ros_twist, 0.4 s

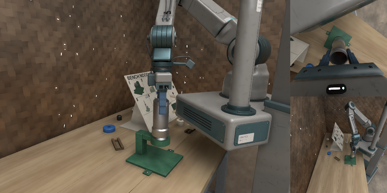R 79 317 199, 0 0 -100, -96 29 0, 51. Base. Camera -493 561 390, 92 -30 -24, -31 -95 0

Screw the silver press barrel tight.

twist: {linear: {x: 0.000, y: -0.003, z: -0.001}, angular: {x: 0.01, y: 0.01, z: -1.92}}
gripper: {position: 0.041}
cmd_vel: {linear: {x: 0.000, y: 0.000}, angular: {z: 0.000}}
